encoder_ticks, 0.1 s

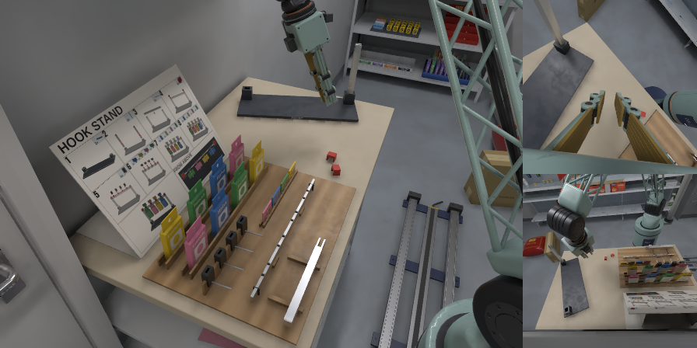R joints 40 35 90 -21 71 108, 523 -560 1003, -40 -10 -91, -63 76 19, 26. Torso joints 10. Base. Camera 293 427 1529, 31 -70 -64, -91 -42 1
2503,2445,3074,1814,2856,3274,26,10,0,0,2048

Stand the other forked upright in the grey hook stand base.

2525,2400,3145,1925,2807,3131,26,10,0,0,2048
